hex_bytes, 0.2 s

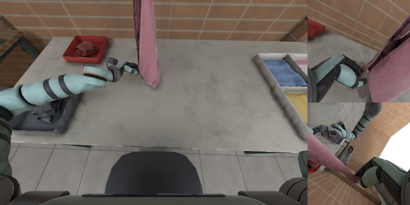R -33 35 369, -61 31 73, -77 0 -64, 0, tips 8 39 102, 15 45 105, 4 43 105. L -67 369 366, 91 40 14, 25 -24 -94, 17, tips 13 -24 105, 18 -53 106, 3 -55 105. Base. Head 0 49. Camera 450, 0 89 46, 100 0 0

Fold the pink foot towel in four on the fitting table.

800800800800800800FFF800800800800800800800800800800800800800800800E8E8017D480080083780B800835801800800800800800
